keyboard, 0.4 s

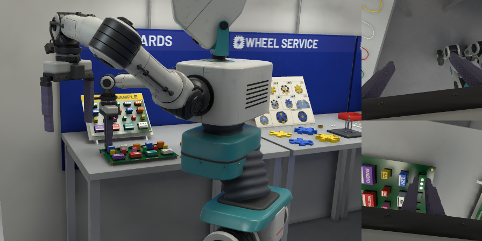R -287 483 1666, 0 100 0, -42 0 91, 15. L -292 260 1084, 0 100 0, 54 0 84, 128. Base. Camera 529, 1 22 98, 100 -3 0

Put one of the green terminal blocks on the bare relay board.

R> a1 f8 x15
